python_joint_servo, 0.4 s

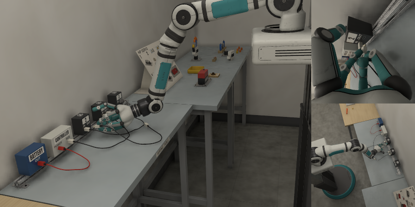R joints 4 90 71 146 59 46, 798 68 59, 87 42 -26, -44 44 -79, 58, tips 0 -74 147, -13 4 122, 8 14 150, 13 -17 92, -6 -6 146. Torso joints 888. Base. Camera 178 1300 610, 27 -91 -33, -96 -26 -7
arm.servo_j([0.072, 1.572, 1.245, 2.552, 1.037, 0.806])
arm.gripper.move(0.058)
arm.move_thumb(0.000, -0.074, 0.147)
arm.move_index(-0.013, 0.004, 0.122)
arm.move_middle(0.008, 0.014, 0.150)
arm.move_ring(0.013, -0.017, 0.092)
arm.move_little(-0.006, -0.006, 0.146)
torso.move(0.888)
base.move(0.000, 0.000, 0.000)

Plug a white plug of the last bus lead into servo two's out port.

arm.servo_j([0.068, 1.618, 1.183, 2.574, 1.060, 0.788])
arm.gripper.move(0.043)
arm.move_thumb(0.000, -0.073, 0.146)
arm.move_index(-0.014, 0.005, 0.120)
arm.move_middle(-0.002, 0.003, 0.143)
arm.move_ring(0.013, -0.017, 0.093)
arm.move_little(0.003, 0.001, 0.140)
